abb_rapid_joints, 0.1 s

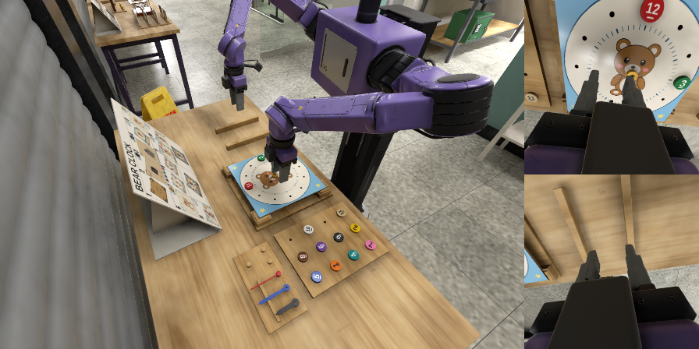R joints 130 28 48 109 99 74 -149, 459 -107 134, 0 0 -100, 17 -99 0, 40. L joints 129 59 41 123 -58 -81 85, 423 249 87, 0 -1 -100, 14 -99 1, 37. Torso joints 730. Base. Camera 636 738 646, -21 -65 -73, -95 32 -2
T_ROB_R: MoveAbsJ [130.0,27.6,48.3,109.0,99.4,73.8,-149.3], vmax, fine, tool0;
T_ROB_R: g_MoveTo 40.0;
T_ROB_L: MoveAbsJ [129.2,59.1,41.2,122.8,-57.7,-80.6,84.5], vmax, fine, tool0;
T_ROB_L: g_MoveTo 37.1;
Set_torso [730.2];
Set_base [0.0,0.0,0.0];

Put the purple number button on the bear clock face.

T_ROB_R: MoveAbsJ [130.0,27.5,48.3,109.0,99.4,73.8,-149.2], vmax, fine, tool0;
T_ROB_L: MoveAbsJ [135.3,73.6,35.7,122.9,-59.2,-89.7,77.0], vmax, fine, tool0;
Set_base [0.2,0.0,0.0];
